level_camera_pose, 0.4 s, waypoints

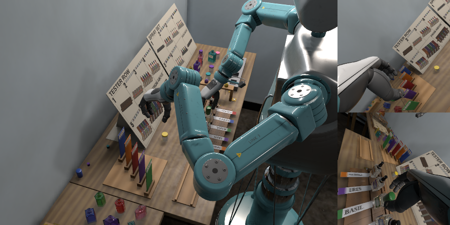R 165 914 1032, 1 100 0, -91 1 -41, 36, tips 15 21 125, 24 72 125, 6 72 125. L -42 712 769, 0 100 0, 86 0 -51, 42, tips 15 -18 124, 24 -75 126, 6 -75 125. Base. Camera 1030, 0 67 74, 100 0 0
R541728508501600500409501459036t500500500i500500500m500500500 L489678442500600500586500449042t500500500i500500500m500500500 B500500500

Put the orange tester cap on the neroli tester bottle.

R538720511500600500407500464036t500499500
